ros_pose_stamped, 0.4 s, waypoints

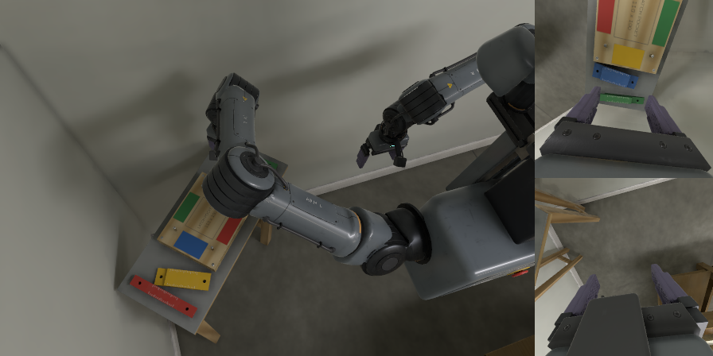R 314 63 195, 0 0 -100, 0 -100 0, 94. L 443 473 195, -1 0 -100, 67 74 0, 79. Base. Camera -110 548 1132, 43 -15 -89, -28 -96 3
right_pose: {position: {x: 0.3144, y: 0.0634, z: 0.1952}, orientation: {x: 1.000, y: 0.000, z: 0.000, w: 0.000}}
right_gripper: {position: 0.0940}
left_pose: {position: {x: 0.4435, y: 0.4734, z: 0.1952}, orientation: {x: -0.360, y: -0.933, z: 0.000, w: 0.003}}
left_gripper: {position: 0.0790}
base: {forward: 0.0000, left: 0.0000, turn_left: 0.000}

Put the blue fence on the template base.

right_pose: {position: {x: 0.3144, y: 0.0634, z: 0.1951}, orientation: {x: 1.000, y: 0.000, z: 0.000, w: 0.000}}
left_pose: {position: {x: 0.4459, y: 0.4680, z: 0.1639}, orientation: {x: -0.544, y: -0.839, z: 0.002, w: 0.000}}
left_gripper: {position: 0.0760}
